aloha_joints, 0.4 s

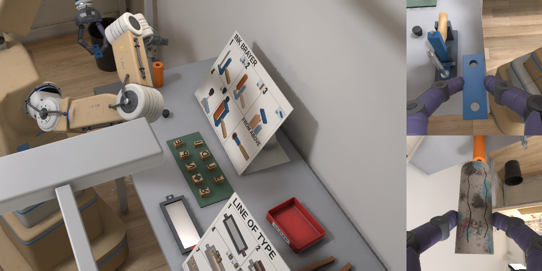R joints 144 58 -90 118 -70 23 37, 420 -225 324, 54 46 -70, -64 76 1, 30, tips 0 -23 145, 0 24 146. L joints 138 17 -140 101 10 46 -172, 359 12 186, -25 -66 -71, -94 35 0, 17, tips 0 17 145, 0 -17 146. Torso joints 380. Base. Camera -356 -1225 1266, 49 47 -74, 72 -69 4
[2.404, 0.296, -2.449, 1.755, 0.178, 0.806, -3.010, 0.14, 0.000, 0.017, 0.145, 0.000, -0.017, 0.146, 2.505, 1.006, -1.573, 2.055, -1.226, 0.399, 0.638, 0.24, 0.000, -0.023, 0.145, 0.000, 0.024, 0.146, 0.380, 0.000, 0.000, 0.000]

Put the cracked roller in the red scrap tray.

[2.406, 0.296, -2.449, 1.755, 0.177, 0.808, -3.008, 0.02, 0.000, -0.009, 0.132, 0.000, 0.020, 0.124, 2.671, 1.079, -1.722, 1.924, -1.403, 0.346, 0.595, 0.13, 0.000, 0.004, 0.133, 0.000, -0.015, 0.127, 0.379, 0.000, 0.000, 0.000]
